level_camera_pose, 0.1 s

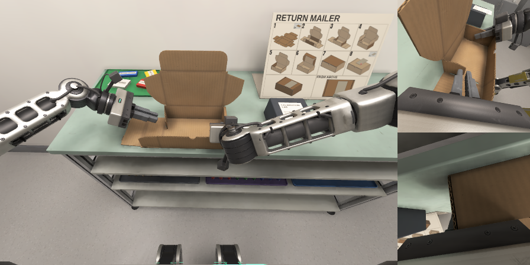R 88 406 351, 2 60 80, -100 0 3, 9. L -147 375 360, 83 55 12, 14 0 -99, 8. Base. Head 0 52. Camera 443, 0 78 62, 100 0 0
R522601338502560580400500503009 L463594340583555512514500401008 B500500500 E500500

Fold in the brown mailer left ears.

R522602338502560580400500502000 L459589331582556507508500400000 E501500
